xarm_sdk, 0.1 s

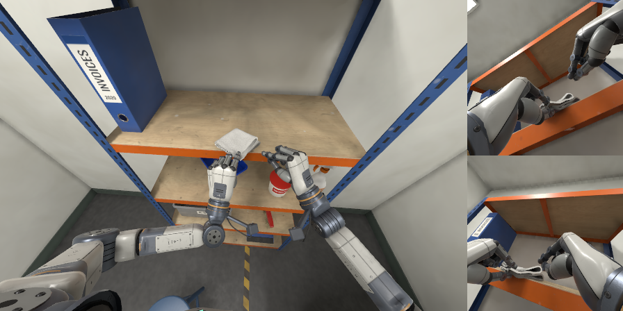R 427 -63 1339, 69 70 -18, 26 -1 97, 0, tips 10 44 122, 21 48 125, 6 44 68, -10 41 61, -21 40 55. L 439 29 1308, 99 -15 -6, -6 -2 -100, 1, tips 19 -33 126, 24 -53 126, 7 -45 62, -10 -43 56, -22 -42 51. Camera 119 7 1666, 67 6 -74, 8 -100 0
right.set_servo_cartesian([427.0, -62.9, 1339.2, 100.4, -10.7, 133.5])
right.set_gripper_position(0)
right.move_thumb(10.0, 44.0, 121.7)
right.move_index(21.1, 48.1, 124.9)
right.move_middle(6.3, 43.7, 68.4)
right.move_ring(-10.3, 40.8, 61.0)
right.move_little(-21.4, 40.4, 55.2)
left.set_servo_cartesian([438.9, 29.1, 1308.0, -93.5, -1.6, -98.7])
left.set_gripper_position(5)
left.move_thumb(18.7, -33.4, 125.7)
left.move_index(23.8, -52.8, 126.5)
left.move_middle(6.7, -45.1, 62.4)
left.move_ring(-9.9, -42.9, 55.8)
left.move_little(-21.8, -41.5, 50.6)

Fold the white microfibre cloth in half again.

right.move_thumb(11.1, 44.6, 121.6)
right.move_index(20.7, 49.6, 125.1)
right.move_middle(6.3, 43.7, 68.2)
right.move_ring(-10.5, 40.9, 60.9)
right.move_little(-21.0, 39.9, 55.7)
left.set_servo_cartesian([439.1, 29.1, 1308.2, -93.4, -1.5, -98.7])
left.set_gripper_position(2)
left.move_thumb(15.7, -39.4, 122.2)
left.move_index(18.3, -47.3, 123.0)
left.move_middle(6.7, -44.6, 66.4)
left.move_ring(-9.9, -41.4, 57.8)
left.move_little(-21.3, -40.5, 52.6)
